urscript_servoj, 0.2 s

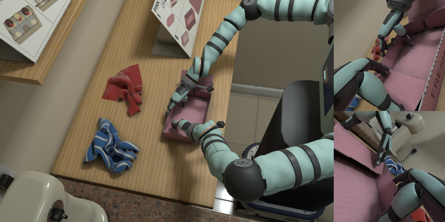R joints 75 34 -89 76 51 -11 39, 574 29 30, 22 29 -93, 55 75 37, 58, tips 13 -10 103, 13 84 104, 5 36 62. L joints 97 55 -119 108 32 -32 102, 509 131 47, 8 -5 -100, -86 50 -9, 81, tips 12 12 103, 18 -89 104, 4 -89 104. Torso joints 286. Base. Camera 384 588 1038, 19 -47 -86, -97 -22 -9
servoj([1.3116, 0.5891, -1.5500, 1.3345, 0.8915, -0.1963, 0.6772]) # right
rq_move(73) # right
set_thumb([0.013, -0.010, 0.103]) # right
set_index([0.013, 0.084, 0.104]) # right
set_middle([0.005, 0.036, 0.062]) # right
servoj([1.6959, 0.9587, -2.0706, 1.8875, 0.5640, -0.5566, 1.7819]) # left
rq_move(0) # left
set_thumb([0.012, 0.012, 0.103]) # left
set_index([0.018, -0.089, 0.104]) # left
set_middle([0.004, -0.089, 0.104]) # left
set_torso([0.286])
set_base([0.000, 0.000, 0.0000])

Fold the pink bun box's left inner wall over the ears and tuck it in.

servoj([1.3304, 0.5781, -1.5918, 1.3165, 0.9141, -0.1722, 0.6678]) # right
rq_move(120) # right
set_index([0.017, 0.074, 0.107]) # right
set_middle([0.005, 0.038, 0.065]) # right
servoj([1.6775, 0.9421, -2.0369, 1.8903, 0.6216, -0.6874, 1.8748]) # left
set_thumb([0.013, 0.010, 0.103]) # left
set_index([0.018, -0.089, 0.105]) # left
set_middle([0.003, -0.089, 0.105]) # left
set_base([0.000, 0.000, -0.0003])
